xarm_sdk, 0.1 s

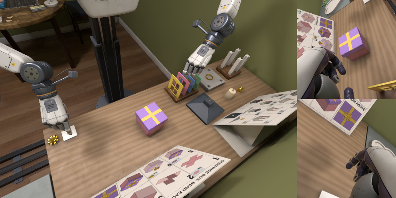R 416 -352 124, 0 0 -100, 100 -9 0, 42, tips 15 8 124, 15 87 126, 6 44 74, -10 40 66, -22 39 60. L 471 206 220, 0 0 -100, -26 97 0, 15, tips 17 -25 106, 17 -68 108, 6 -44 74, -10 -40 66, -22 -39 60. Camera 796 -249 687, -48 36 -80, 50 86 8
right.set_servo_cartesian([415.8, -351.6, 123.5, 179.9, -0.1, 84.7])
right.set_gripper_position(373)
right.move_thumb(15.0, 7.9, 124.3)
right.move_index(15.4, 86.5, 125.5)
right.move_middle(6.0, 43.6, 74.3)
right.move_ring(-10.2, 40.4, 66.1)
right.move_little(-21.5, 38.8, 59.5)
left.set_servo_cartesian([471.1, 206.3, 220.3, 179.9, 0.0, -164.8])
left.set_gripper_position(135)
left.move_thumb(16.9, -25.4, 105.9)
left.move_index(17.1, -67.8, 107.5)
left.move_middle(6.5, -43.5, 74.3)
left.move_ring(-10.0, -40.3, 66.4)
left.move_little(-21.5, -39.3, 59.8)

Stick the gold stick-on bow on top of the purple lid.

right.set_servo_cartesian([403.3, -393.0, 106.7, 179.9, -0.1, 83.5])
right.set_gripper_position(372)
right.move_thumb(15.5, 7.3, 124.4)
right.move_index(15.3, 86.4, 125.5)
right.move_middle(5.7, 43.2, 74.2)
right.move_ring(-10.3, 40.4, 66.7)
right.move_little(-20.8, 38.9, 59.9)
left.set_servo_cartesian([471.3, 206.3, 220.3, 179.8, 0.0, -164.8])
left.set_gripper_position(139)
left.move_index(16.7, -67.9, 107.5)
left.move_middle(6.5, -43.5, 74.4)
left.move_ring(-10.0, -41.0, 66.0)
left.move_little(-20.6, -39.3, 59.4)
